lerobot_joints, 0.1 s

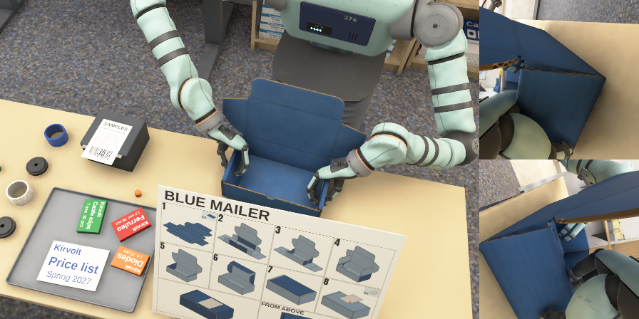R joints 127 70 -124 109 -8 12 65, 584 -117 823, 46 16 -87, -4 99 16, 13, tips 11 23 103, 17 50 105, 3 49 105. L joints 54 39 -21 115 81 -90 -14, 574 100 796, 51 4 -86, -10 100 -1, 4, tips 10 -35 103, 18 -51 103, 3 -52 103. Torso joints 102. Base. Camera 1100 69 1717, -52 -17 -84, -34 94 2
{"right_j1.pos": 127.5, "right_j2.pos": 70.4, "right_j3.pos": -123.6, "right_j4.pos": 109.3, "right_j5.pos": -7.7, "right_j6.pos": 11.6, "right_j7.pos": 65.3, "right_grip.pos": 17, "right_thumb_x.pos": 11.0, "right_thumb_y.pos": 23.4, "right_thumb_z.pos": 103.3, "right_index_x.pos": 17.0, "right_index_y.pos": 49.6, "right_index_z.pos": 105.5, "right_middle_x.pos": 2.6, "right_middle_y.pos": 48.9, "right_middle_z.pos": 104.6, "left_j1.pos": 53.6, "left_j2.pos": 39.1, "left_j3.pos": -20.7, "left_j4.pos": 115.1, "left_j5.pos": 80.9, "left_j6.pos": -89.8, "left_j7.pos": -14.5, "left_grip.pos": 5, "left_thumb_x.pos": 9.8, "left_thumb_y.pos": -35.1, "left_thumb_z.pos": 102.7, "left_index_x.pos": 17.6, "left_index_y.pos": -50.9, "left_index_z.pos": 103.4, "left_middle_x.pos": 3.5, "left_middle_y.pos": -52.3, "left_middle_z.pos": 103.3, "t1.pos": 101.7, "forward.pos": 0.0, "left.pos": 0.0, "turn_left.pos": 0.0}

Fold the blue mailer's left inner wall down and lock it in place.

{"right_j1.pos": 131.9, "right_j2.pos": 67.0, "right_j3.pos": -128.5, "right_j4.pos": 108.3, "right_j5.pos": -7.4, "right_j6.pos": 11.5, "right_j7.pos": 68.2, "right_grip.pos": 17, "right_thumb_x.pos": 11.1, "right_thumb_y.pos": 22.5, "right_thumb_z.pos": 103.2, "right_index_x.pos": 18.2, "right_index_y.pos": 50.1, "right_index_z.pos": 105.5, "right_middle_x.pos": 2.6, "right_middle_y.pos": 49.8, "right_middle_z.pos": 104.5, "left_j1.pos": 52.1, "left_j2.pos": 38.6, "left_j3.pos": -20.3, "left_j4.pos": 114.7, "left_j5.pos": 79.6, "left_j6.pos": -88.1, "left_j7.pos": -17.3, "left_grip.pos": 0, "left_thumb_x.pos": 15.8, "left_thumb_y.pos": -56.9, "left_thumb_z.pos": 91.7, "left_index_x.pos": 17.2, "left_index_y.pos": -40.0, "left_index_z.pos": 99.4, "left_middle_x.pos": 3.7, "left_middle_y.pos": -46.4, "left_middle_z.pos": 101.3, "t1.pos": 101.0, "forward.pos": 0.0, "left.pos": 0.1, "turn_left.pos": 0.0}
